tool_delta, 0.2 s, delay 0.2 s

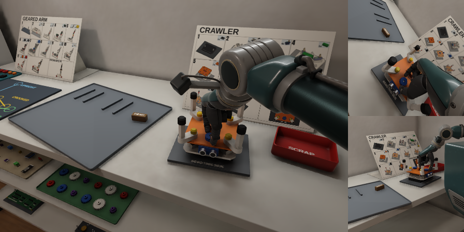R 84 295 396, 1 100 -1, -13 1 99, 17, tips 15 24 124, 16 69 126, 6 43 69, -10 40 61, -21 40 54. Camera 377, -1 53 85, 100 1 0

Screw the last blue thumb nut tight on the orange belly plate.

R500500503499500418501t500500500i499500500m500501505r500501505l500499505
